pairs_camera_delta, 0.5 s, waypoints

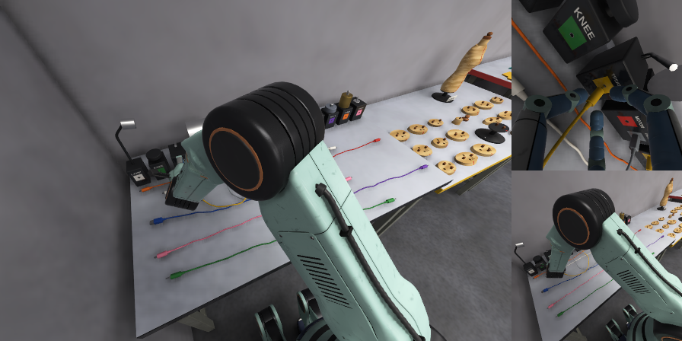R -260 -1 726, -33 -23 92, 70 -71 7, 30, tips 0 -21 146, 23 13 147, -19 11 147. Base. Camera 593, 0 -67 -75

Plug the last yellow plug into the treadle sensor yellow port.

position x=+3 y=+14 z=+8 rotation rx=-1.2 ry=-1.1 rz=-1.5 grip=+1 thumb thumb_x=+0 thumb_y=-1 thumb_z=+0 index index_x=+0 index_y=+0 index_z=+0 middle middle_x=-1 middle_y=+0 middle_z=+0
